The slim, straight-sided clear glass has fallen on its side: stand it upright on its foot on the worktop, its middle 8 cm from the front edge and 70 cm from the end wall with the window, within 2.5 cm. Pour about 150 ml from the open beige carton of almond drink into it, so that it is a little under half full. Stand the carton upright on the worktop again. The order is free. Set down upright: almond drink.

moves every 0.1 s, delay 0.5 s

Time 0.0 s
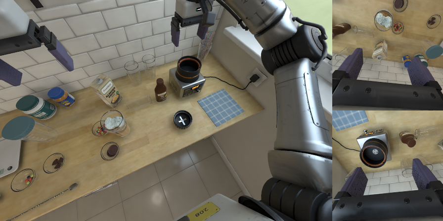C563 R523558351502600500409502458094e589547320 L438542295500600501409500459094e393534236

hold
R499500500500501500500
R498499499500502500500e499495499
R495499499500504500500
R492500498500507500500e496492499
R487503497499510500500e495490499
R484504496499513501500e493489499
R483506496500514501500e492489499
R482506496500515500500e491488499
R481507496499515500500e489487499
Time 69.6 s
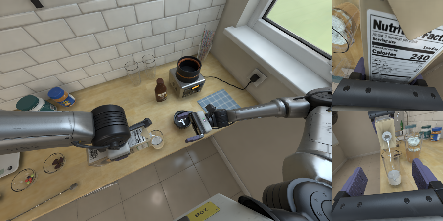C563 R520611285406493467467499594094e636577294 L462600265476597490541500409059e417505237

hold
hold
hold
hold
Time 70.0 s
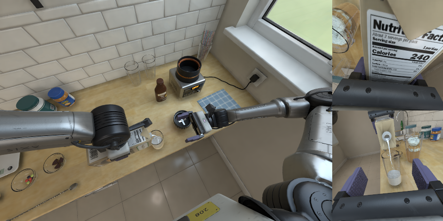C563 R520611285406493467467499594094e636577294 L462600265476597490541500409059e417505237

hold
hold
hold
hold
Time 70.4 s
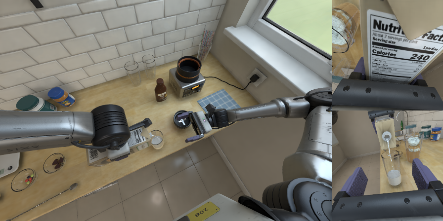C563 R520611285406493467467499594094e636577294 L462600265476597490541500409059e417505237

hold
hold
L500498500500500501500
hold
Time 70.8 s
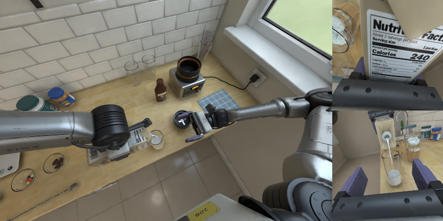C563 R520611285406493467467499594094e636577294 L462600265476597490541500409059e417505237

hold
hold
hold
hold
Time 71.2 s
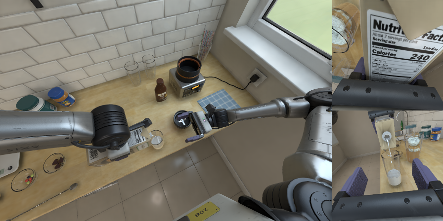C563 R520611285406493467467499594094e636577294 L462599265476596490541500409059e417505237

hold
hold
hold
hold
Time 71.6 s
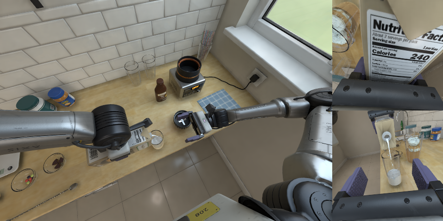C563 R520611285406493467467499594094e636577294 L462599265476596490541501409059e417504237

hold
hold
hold
hold
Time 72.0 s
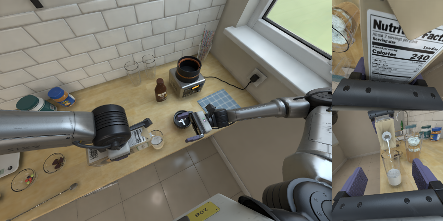C563 R520611285406493467467499594094e636577294 L462599265476596490541501409059e417504237

hold
hold
hold
hold
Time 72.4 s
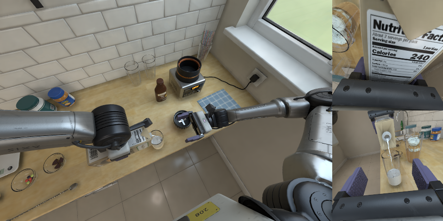C563 R520611285406493467467499594094e636577294 L462599265476596490541501409059e417504237

hold
hold
hold
hold
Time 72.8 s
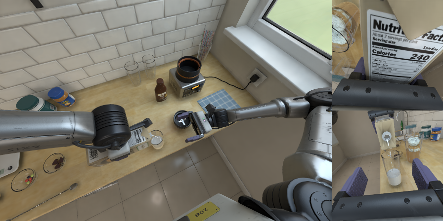C563 R520611285406493467467499594094e636577294 L462599265476596490541501409059e417504237

hold
hold
hold
hold
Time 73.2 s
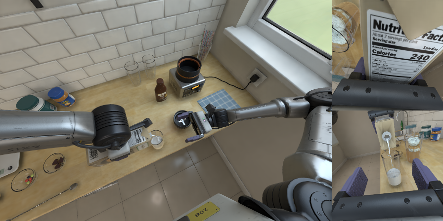C563 R520611285406493467467499594094e636577294 L462599265476596490541501409059e417504237

hold
hold
hold
hold
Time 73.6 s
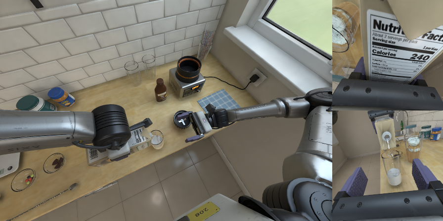C563 R520611285406493467467499594094e636577294 L462599265476596490541501409059e417504237

hold
hold
hold
hold
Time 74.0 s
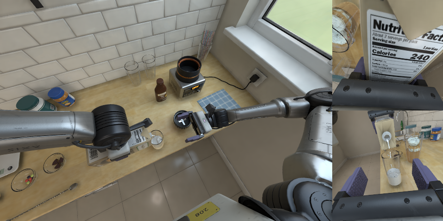C563 R520611285406493467467499594094e636577294 L462599265476596490541501409059e417504237

hold
hold
L500498500
L500498501499500500500
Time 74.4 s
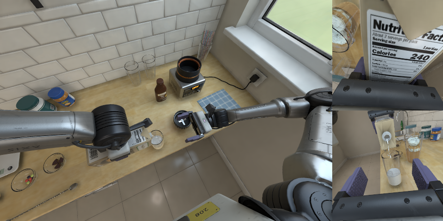C563 R520611285406493467467499594094e636577294 L462599265476596490541501409059e417504237

hold
hold
hold
hold
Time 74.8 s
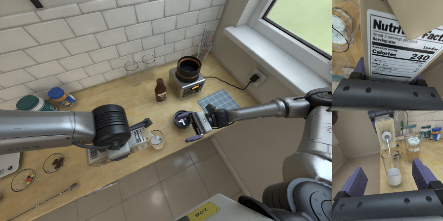C563 R520611285406493467467499594094e636577294 L462599265476596490541501409059e417504237

hold
hold
hold
hold
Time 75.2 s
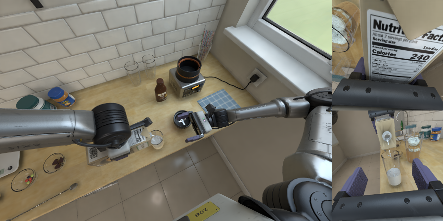C563 R520611285406493467467499594094e636577294 L462599265475596489541500409059e417505237

hold
hold
hold
hold
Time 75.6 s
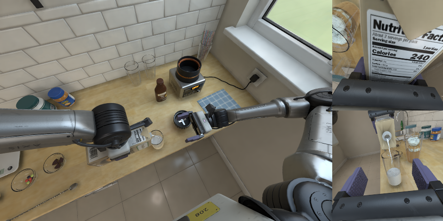C563 R520611285406493467467499594094e636577294 L462599265475596489541500409059e417505237

hold
hold
hold
hold
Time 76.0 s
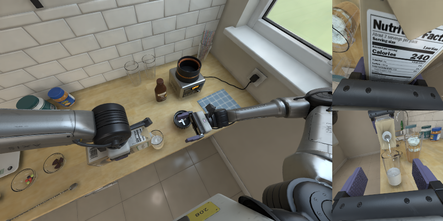C563 R520611285406493467467499594094e636577294 L462599265475596489541500409059e417505237

hold
hold
hold
hold
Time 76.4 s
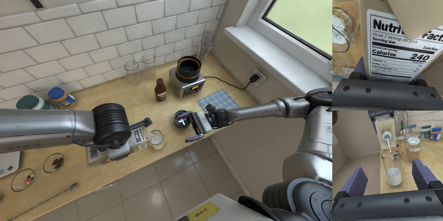C563 R520611285406493467467499594094e636577294 L462599265475596489541500409059e417505237

hold
hold
hold
hold
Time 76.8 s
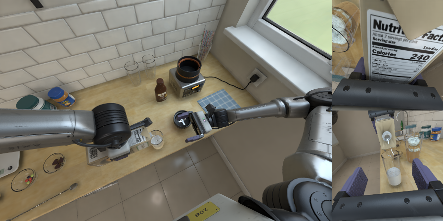C563 R520611285406493467467499594094e636577294 L462599265475596489541500409059e417505237

L499504499502500496500
L499509499504500491500
L499511499505500488500
L499511500506500488500
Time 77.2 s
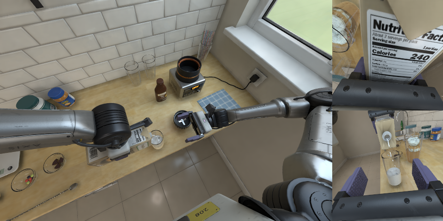C563 R520611285406493467467499594094e636577294 L462599265475596489541500409059e417505237

L499509500505500489500
L501508500504500489500
L502506501504500491500
L501505501503500493500
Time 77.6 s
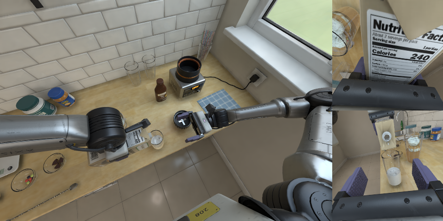C563 R520611285406493467467499594094e636577294 L462602265484598493541500409059e414506236

L500503500502500496500
L500501500501500498500
L500500501
hold
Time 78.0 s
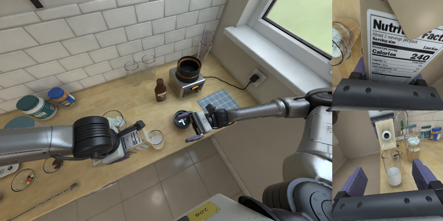C563 R520611285406493467467499594094e636577294 L462607265502600501541500409059e402514231

L500499500
hold
hold
hold
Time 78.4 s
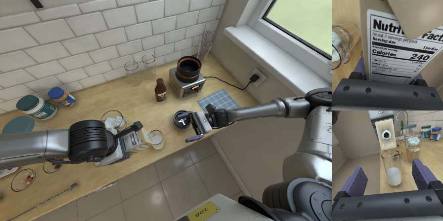C563 R520611285406493467467499594094e636577294 L462608265506600503541500409059e400515231

L500498500500500501500
L500497500499500502500
L500495501498500504500
L500494501497500506500
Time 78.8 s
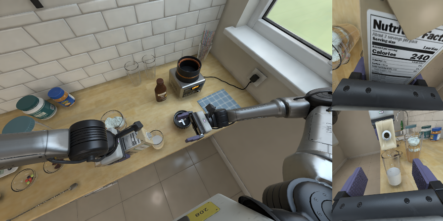C563 R520611285406493467467499594094e636577294 L462608265506600503541500409059e400515231

L500494500497500507500
L499494499497500507500e515489505
L499493499497500507500
L500492500497500507500
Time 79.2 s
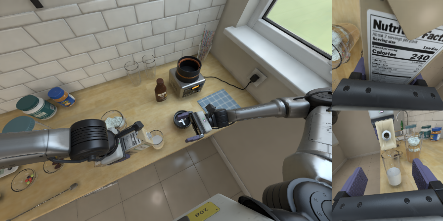C563 R520611285406493467467499594094e636577294 L462607265503600501541500409059e402514231

L501492501497500507500
L501493501497500507500
L501493501498500505500
L500493500499500504500
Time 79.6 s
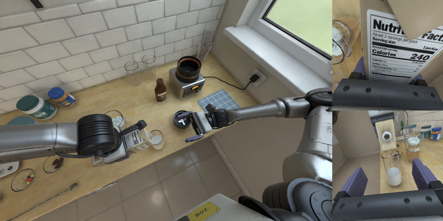C563 R520611285406493467467499594094e636577294 L462604265492600496541500409059e408510234

L499494500499500504500
L500495500498500503500
L500497500499500502500
L500498500499500502500
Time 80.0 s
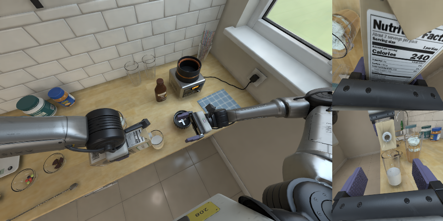C563 R520611285406493467467499594094e636578294 L462602265483598492541500409059e413507236

L501498500499500502500
L501498501
L500498500500500501500
hold
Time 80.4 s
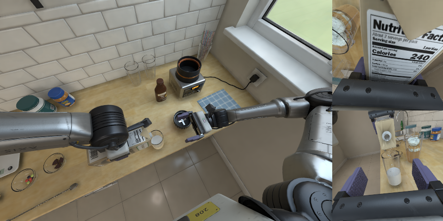C563 R520611285406493467467499594094e636578294 L462600265478597490541500409059e416506237

hold
hold
hold
hold
